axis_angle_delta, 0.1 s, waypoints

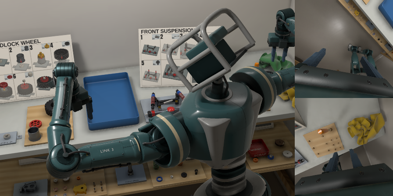R 225 -610 238, 0 0 -100, -67 -74 0, 36. L 339 372 307, 0 0 -100, 0 -100 0, 110. Base. Camera -733 849 1213, 65 -49 -58, -61 -79 -3

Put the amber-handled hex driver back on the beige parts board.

right position: -0.2 0.1 -0.2; rotation: 0.95 0.28 0.10 0.1
left position: 0.0 -0.1 0.1
base: 0.0 0.0 0.0
